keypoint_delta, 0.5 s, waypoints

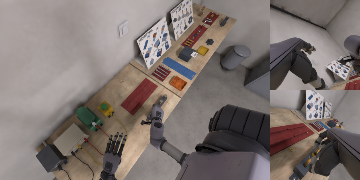R 125 851 252, -8 97 23, 33 -20 92, 11, tips 16 28 108, 22 64 110, 5 43 74, -11 40 66, -27 37 59. L -64 675 41, 28 43 86, -13 91 -40, 96, tips 15 12 123, 26 -105 124, 5 -106 125, -16 -106 122, -40 -102 103. Base. Head -52 63. Camera 1754, 0 89 45, 100 0 0

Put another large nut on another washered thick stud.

R497497517513503460503509472t500500500i500500500m500500500r500500500l500500500 L500500500t500500500 B500500500
